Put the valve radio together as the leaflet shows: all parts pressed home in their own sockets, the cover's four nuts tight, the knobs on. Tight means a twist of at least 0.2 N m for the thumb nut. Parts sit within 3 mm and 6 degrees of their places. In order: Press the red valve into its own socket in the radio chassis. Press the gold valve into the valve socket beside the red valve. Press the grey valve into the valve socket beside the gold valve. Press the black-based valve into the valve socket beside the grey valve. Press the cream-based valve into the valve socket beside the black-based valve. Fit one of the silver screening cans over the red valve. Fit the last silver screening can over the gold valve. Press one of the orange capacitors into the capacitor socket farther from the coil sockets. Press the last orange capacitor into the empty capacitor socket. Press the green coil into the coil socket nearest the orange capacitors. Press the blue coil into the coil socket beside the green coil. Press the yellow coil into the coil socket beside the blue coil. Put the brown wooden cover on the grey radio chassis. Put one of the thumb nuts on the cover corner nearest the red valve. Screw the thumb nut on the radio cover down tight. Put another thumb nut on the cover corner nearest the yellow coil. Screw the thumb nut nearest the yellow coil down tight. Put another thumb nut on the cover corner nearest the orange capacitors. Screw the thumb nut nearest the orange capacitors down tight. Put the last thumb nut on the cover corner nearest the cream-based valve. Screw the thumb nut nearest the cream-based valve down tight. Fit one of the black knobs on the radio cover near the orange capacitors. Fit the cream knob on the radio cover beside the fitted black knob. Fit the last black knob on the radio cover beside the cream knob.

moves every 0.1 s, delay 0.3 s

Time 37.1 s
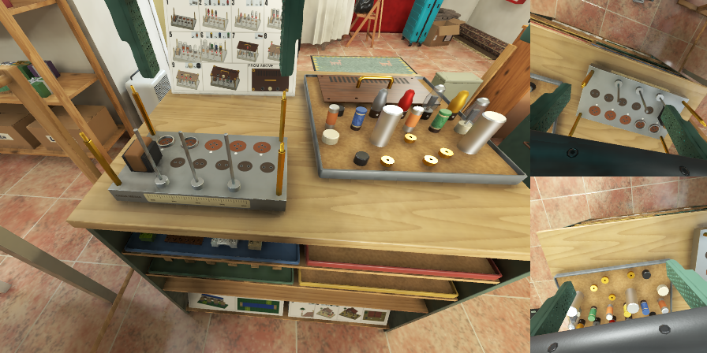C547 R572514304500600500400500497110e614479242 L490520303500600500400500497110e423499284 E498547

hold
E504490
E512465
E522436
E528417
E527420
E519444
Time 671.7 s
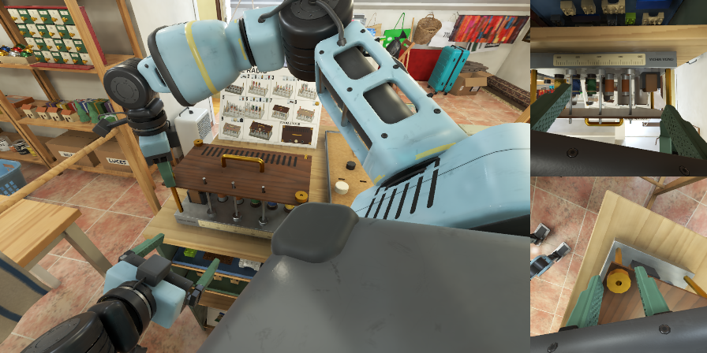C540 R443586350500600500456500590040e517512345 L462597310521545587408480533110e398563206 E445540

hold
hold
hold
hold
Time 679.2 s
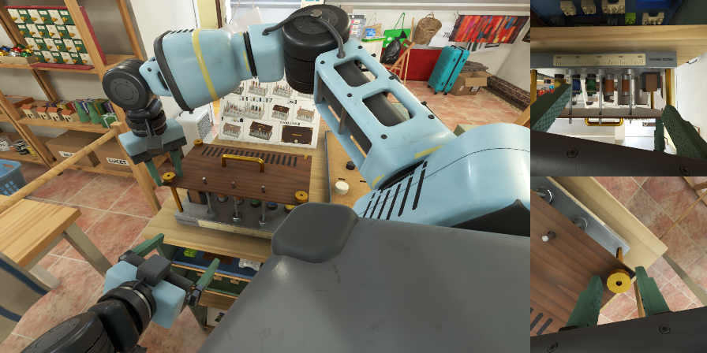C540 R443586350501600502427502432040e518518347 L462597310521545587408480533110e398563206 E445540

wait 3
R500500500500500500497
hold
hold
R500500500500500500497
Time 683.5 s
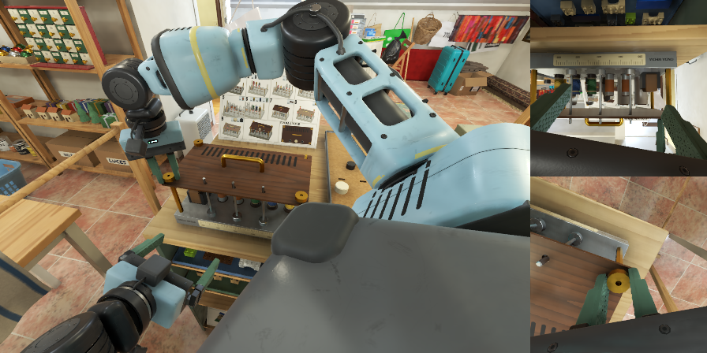C540 R443586350501600502405502470025e518517347 L462597310521545587408480533110e398563206 E445540

R500500500500537501500
R500500500500537500500
R500500500500537500500
R500500500500537500500
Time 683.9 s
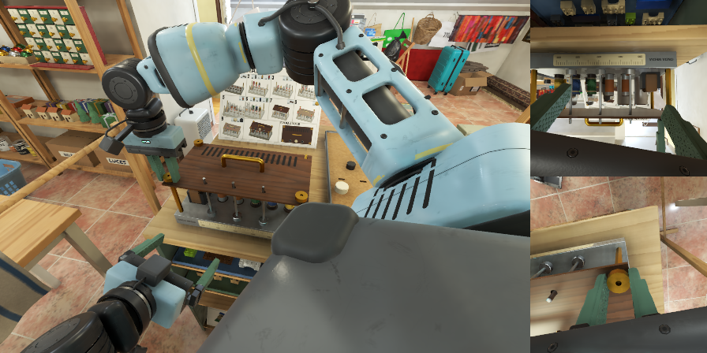C540 R443586350501600501403501524025e517514345 L462597310521545587408480533110e398563206 E445540

R500500500500537500500
R500500500500537500500
R500500500501537500500
R500500500501533500500
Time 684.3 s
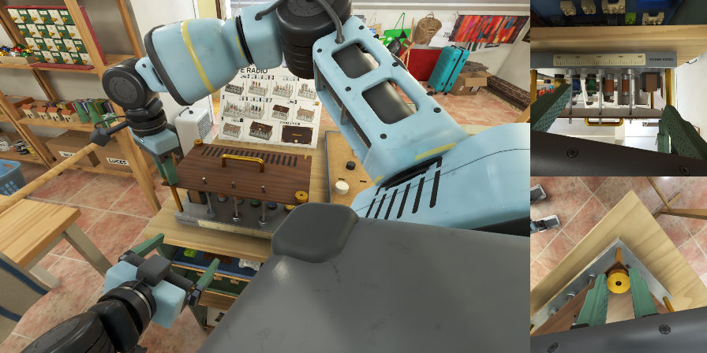C540 R443586350501600500430501571025e516511344 L462597310521545587408480533110e398563206 E445540

R500500500500519500500
hold
hold
R500500500500500500514
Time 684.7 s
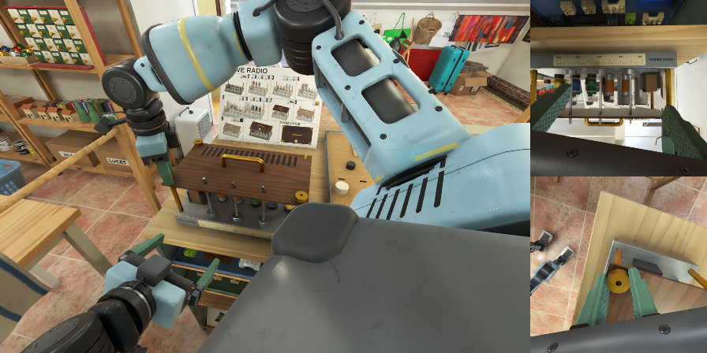C540 R443586350501600500473501596025e516509343 L462597310521545587408480533110e398563206 E445540

hold
hold
hold
hold
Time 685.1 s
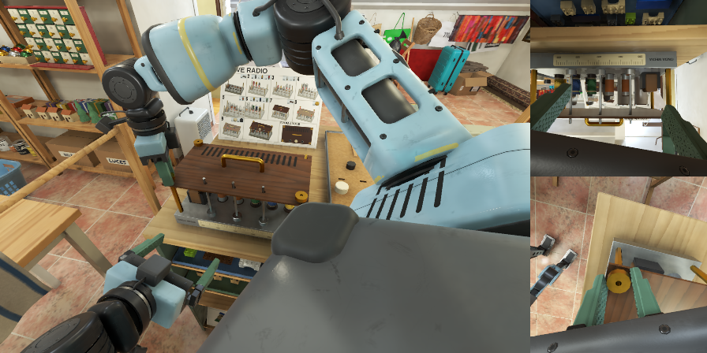C540 R443586350501600500475501597036e516509343 L462597310521545587408480533110e398563206 E445540

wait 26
R500500500500508500500e502506504
R500500501500514500500
R500500502499511500500
hold
hold
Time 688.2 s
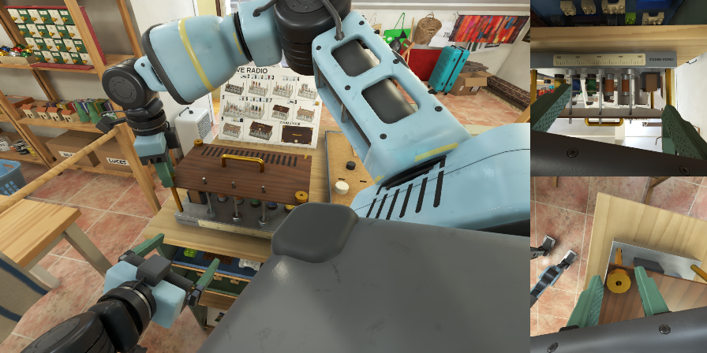C540 R443586350501600500479501598039e516510343 L462597310521545587408480533110e398563206 E445540

hold
R500500499500500500497
hold
R500500500500500500497
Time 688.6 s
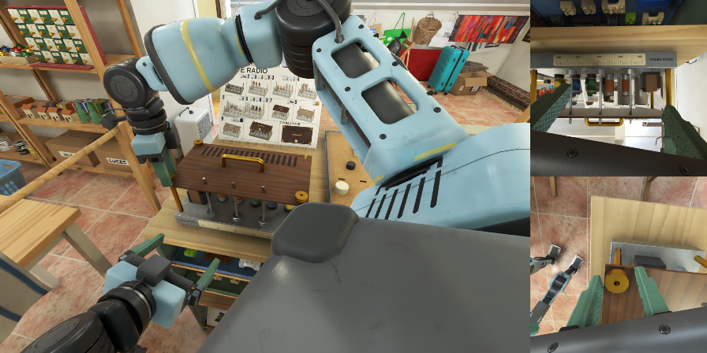C540 R443586350501600499488502599039e516511343 L462597310521545587408480533110e398563206 E445540

R500500500500500500497
R500500500500500500497
R500500500500500500497
R500500500500500500497
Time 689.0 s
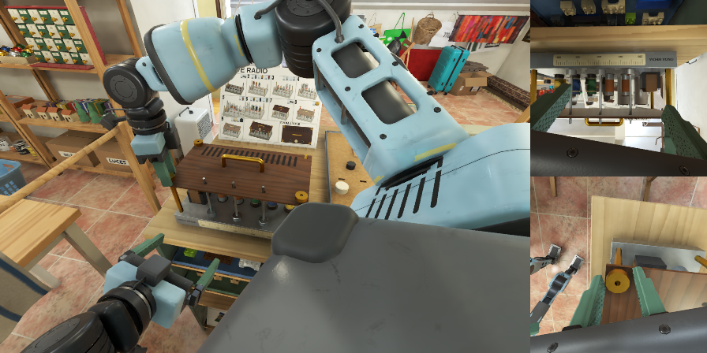C540 R443586350501600499488502599033e516511343 L462597310521545587408480533110e398563206 E445540

R500500500500500500497
R500500500500500500497
R500500501500500500497
hold
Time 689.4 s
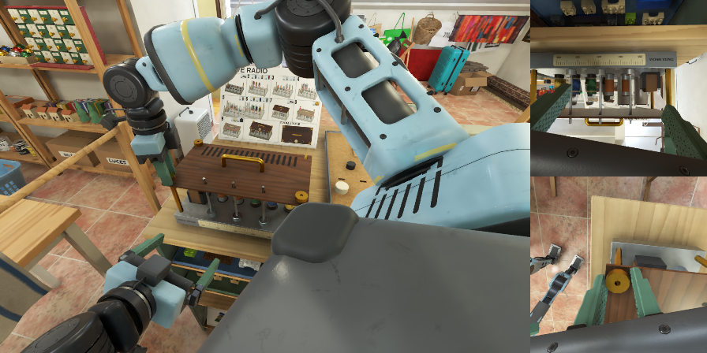C540 R443586350501600499488502599027e516511343 L462597310521545587408480533110e398563206 E445540

R500500501500500500497
hold
R500500501500500500497
hold
hold
hold
hold
R500500500
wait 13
R501500501
hold
R501500502500501500500
hold
hold
hold
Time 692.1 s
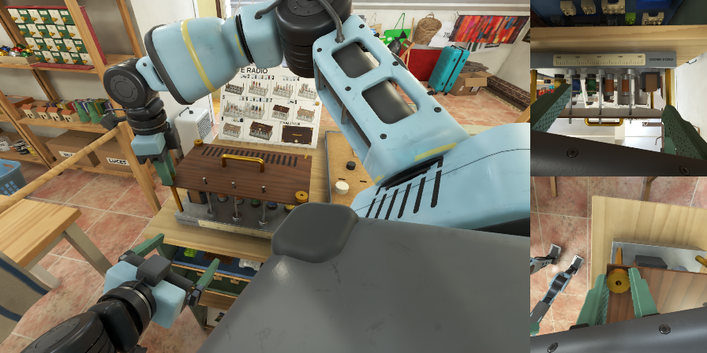C540 R443586350501600498488502599025e516511344 L462597310521545587408480533110e398563206 E445540

hold
hold
hold
R500500500
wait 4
R500500500500500500514
hold
hold
hold
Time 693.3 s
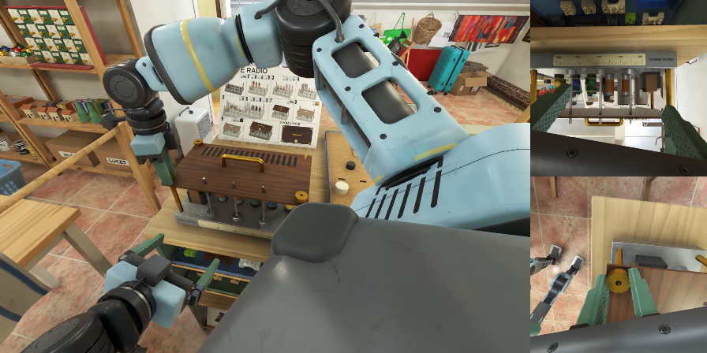C540 R443586350501600498489502599025e516511343 L462597310521545587408480533110e398563206 E445540

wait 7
R500500501
hold
R500500502501499501500
hold
R501500500500500500500
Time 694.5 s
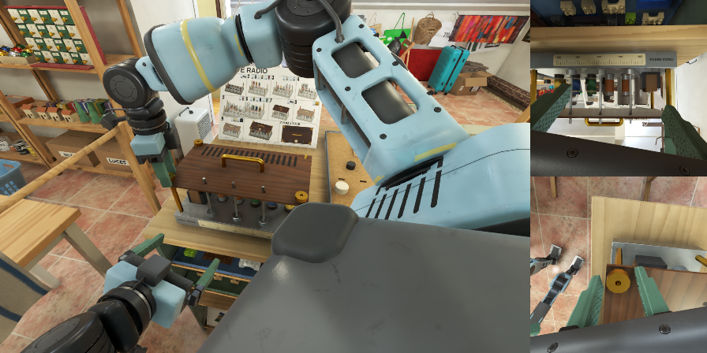C540 R442586350501600498489502599039e516511343 L462597310521545587408480533110e398563206 E445540

R500500500
hold
hold
hold
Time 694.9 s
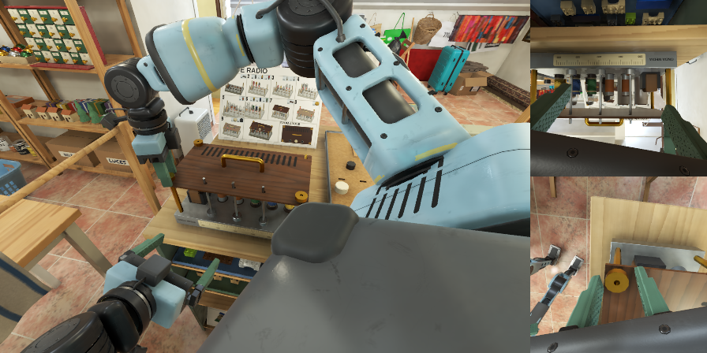C540 R443586350501600499488501599039e517511344 L462597310521545587408480533110e398563206 E445540

R500500499500494500500
R500500499500484500500
R501500499500476500500
R501500500500474500500
R500500500500474500500
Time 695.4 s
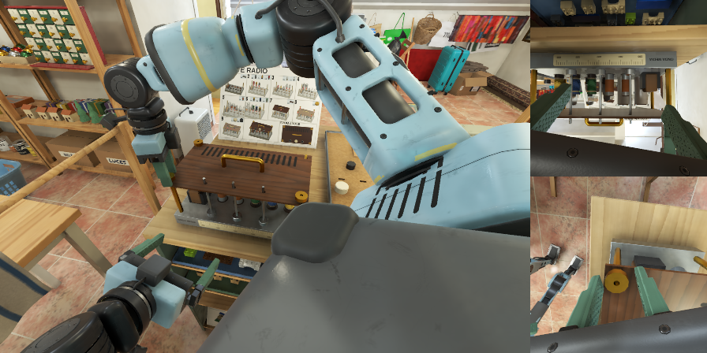C540 R442586350501600499485501599039e517511344 L462597310521545587408480533110e398563206 E445540

R500500500500474500500
R500500500500473500500
R500500499500473499500
R500500499500474499500
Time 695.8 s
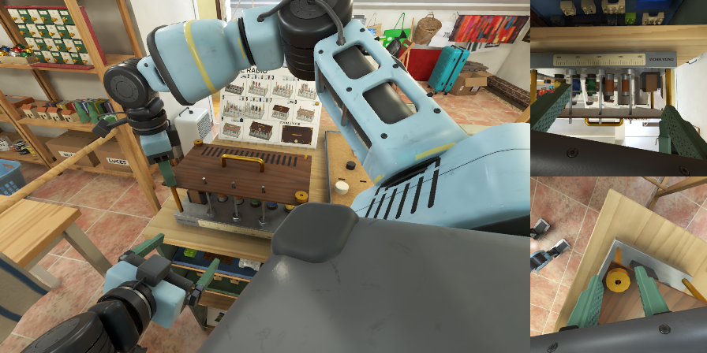C540 R443586350501600499451501587039e517512344 L462597310521545587408480533110e398563206 E445540

R500500500500474500500
R500500501500474500500
R500501500500474500500
R500500500500474500500
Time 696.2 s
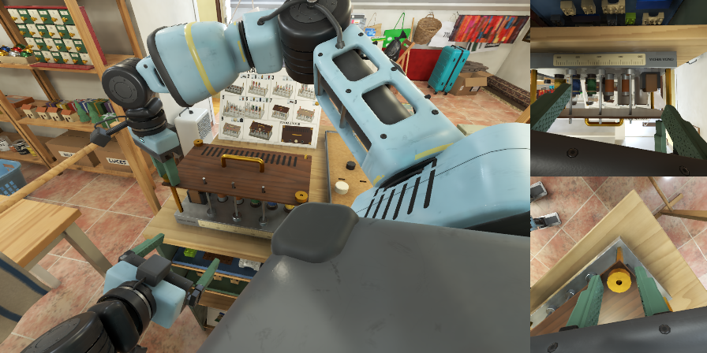C540 R443586350502600500421502561039e517514345 L462597310521545587408480533110e398563206 E445540

R500500500500474499500
R500500500500474499500
R500500500500479500500
hold
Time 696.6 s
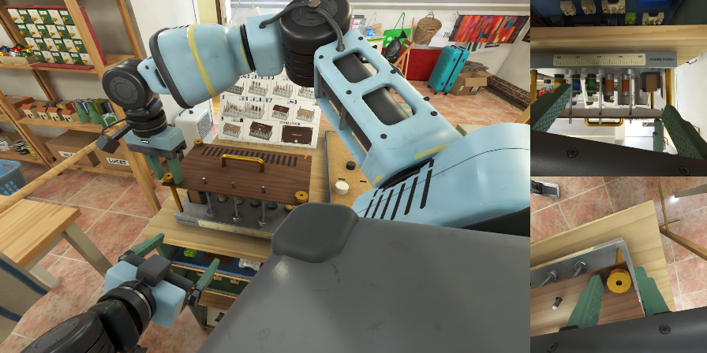C540 R443586350502600501403501526039e518515346 L462597310521545587408480533110e398563206 E445540

R500500500500498500500
hold
hold
hold
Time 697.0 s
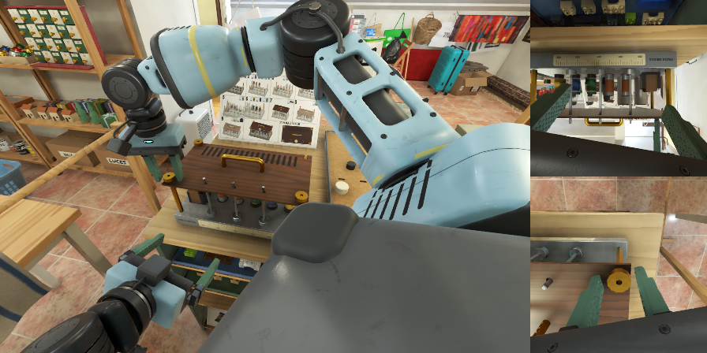C540 R443586350502600501400502498039e518516346 L462597310521545587408480533110e398563206 E445540

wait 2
R500500500500500500497
hold
R500500500500500500497
hold
R500500500500500500497
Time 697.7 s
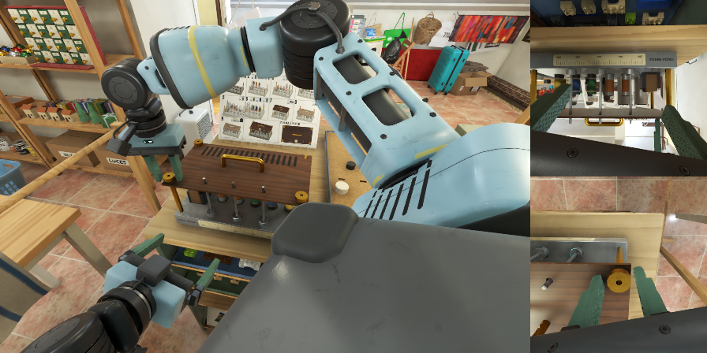C540 R443586350502600501400502498036e518516346 L462597310521545587408480533110e398563206 E445540

hold
R500500500500500500497
hold
R500500500500500500497
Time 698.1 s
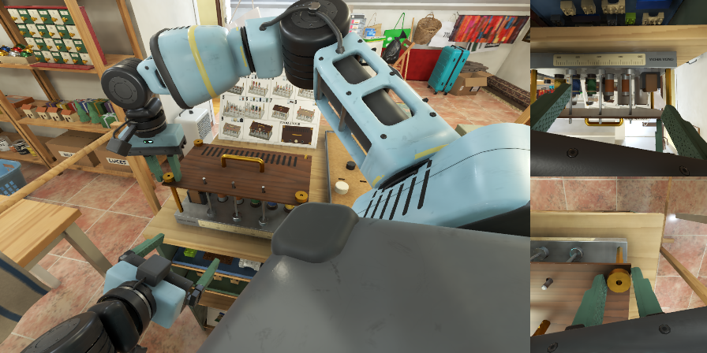C540 R443586350502600501400502498031e518516346 L462597310521545587408480533110e398563206 E445540

hold
R501500500500500500497
hold
R501500500500500500497
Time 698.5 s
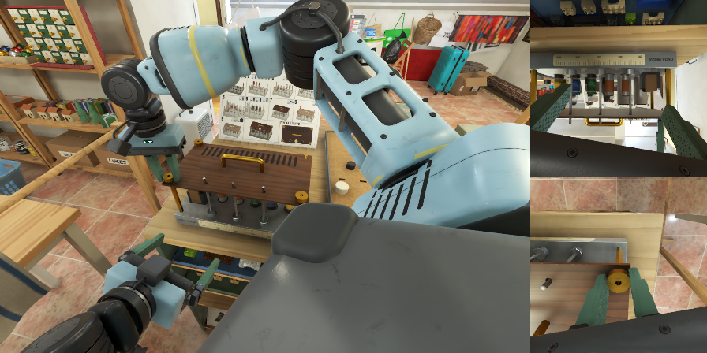C540 R443586350502600501400502498025e518516346 L462597310521545587408480533110e398563206 E445540

R500500500
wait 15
R500500500500509500500
R500500500500525500500
R500500500500536500500
R500500500500539500500
R500500500500540500500
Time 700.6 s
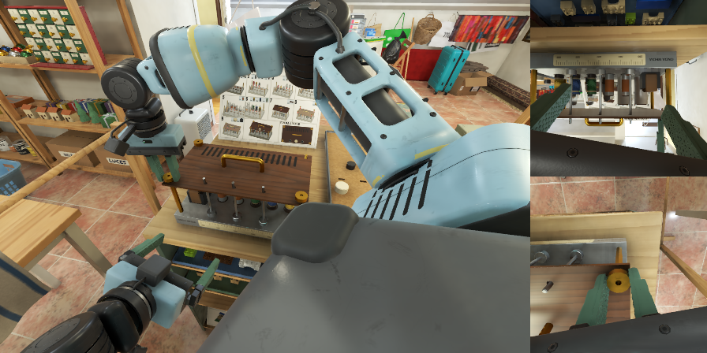C540 R443586350502600501400502508025e517516346 L462597310521545587408480533110e398563206 E445540

R500500500500540501500
R500500500500540501500
R500500500500540500500
R500500500500540500500
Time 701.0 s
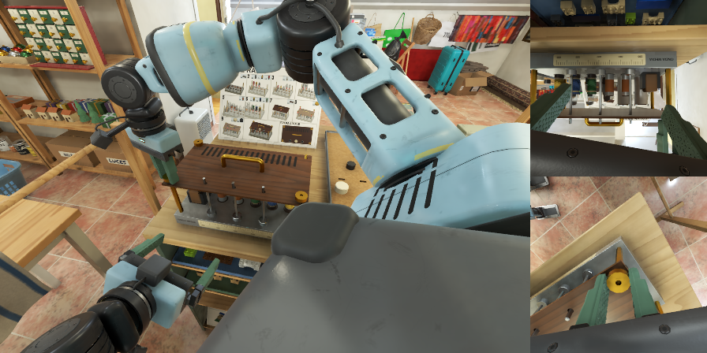C540 R443586350502600500421502561025e517513345 L462597310521545587408480533110e398563206 E445540

R500500500500531500500
R500500500500515500500
hold
R500500500500500500497
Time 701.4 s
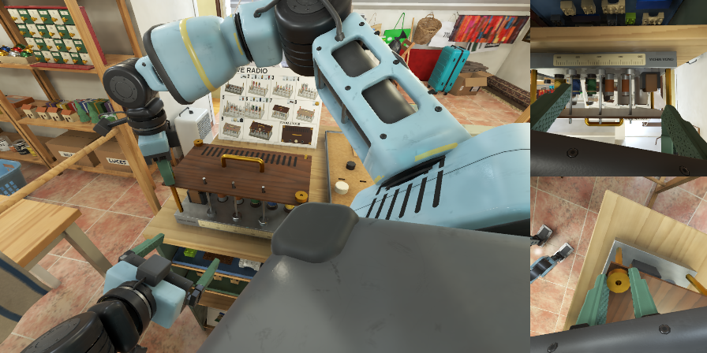C540 R443586350501600499468502595025e516510343 L462597310521545587408480533110e398563206 E445540

hold
hold
hold
R500500500500500500514e502506504
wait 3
